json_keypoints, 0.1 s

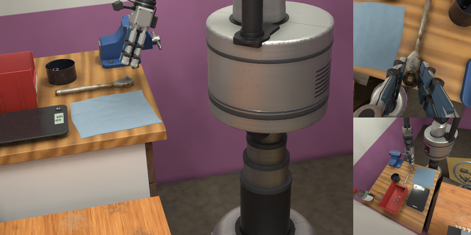R 401 119 86, 14 40 -91, 73 -66 -18, 30. Camera -617 1329 731, 51 -71 -48, -83 -55 -6
{"arm": {"points": [383.9, 71.0, 194.4, 383.0, 135.5, 90.1, 419.5, 102.3, 81.3]}}

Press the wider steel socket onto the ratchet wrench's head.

{"arm": {"points": [391.5, 80.6, 190.4, 401.6, 135.0, 83.5, 416.2, 121.7, 80.0]}}
